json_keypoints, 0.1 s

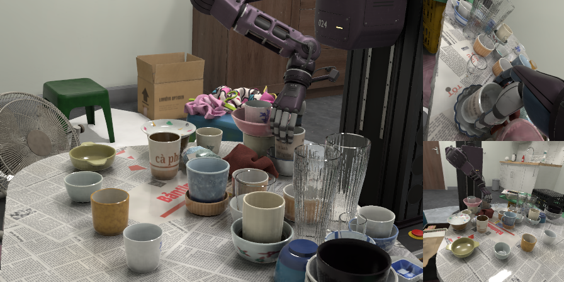R 285 87 98, 0 0 -100, 81 59 0, 63, tips 13 -6 104, 18 68 105, 4 70 106, -11 67 103, -23 65 92. Camera 1148 1173 569, -48 -81 -34, -86 50 3
{"arm": {"points": [285.5, 86.9, 217.9, 251.9, 62.6, 98.0, 318.9, 110.9, 97.9], "thumb": [12.5, -6.1, 104.4], "index": [17.8, 67.8, 105.3], "middle": [3.5, 70.4, 105.6], "ring": [-10.9, 67.2, 102.6], "little": [-22.7, 65.2, 91.9]}}

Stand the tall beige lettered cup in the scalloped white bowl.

{"arm": {"points": [285.2, 87.2, 219.9, 251.0, 62.4, 100.0, 319.3, 111.8, 99.9], "thumb": [12.5, -8.2, 103.9], "index": [17.7, 69.9, 105.3], "middle": [3.6, 72.5, 105.6], "ring": [-11.0, 69.3, 102.6], "little": [-22.7, 67.2, 91.9]}}
